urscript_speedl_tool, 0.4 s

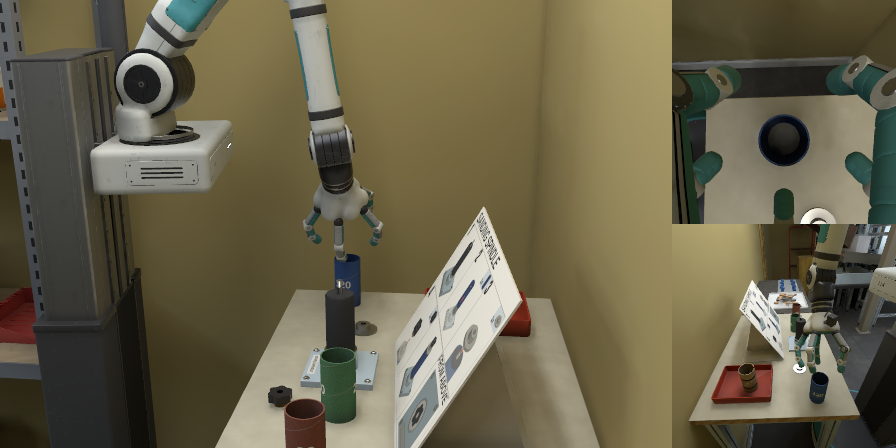R 13 460 1472, 10 82 57, 47 46 -75, 104, tips 0 -60 146, 56 -18 147, 35 48 147, -35 48 146, -57 -19 147. Camera 619, 0 29 96, 100 2 0

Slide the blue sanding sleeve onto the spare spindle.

speedl(in_tool([-0.015, 0.023, 0.040, 0.00, 0.00, 0.00]), a=5)
rq_move(117)
set_thumb([0.000, 0.025, 0.000])
set_index([-0.025, 0.007, 0.000])
set_middle([-0.016, -0.022, 0.000])
set_ring([0.015, -0.020, 0.001])
set_little([0.025, 0.009, 0.000])
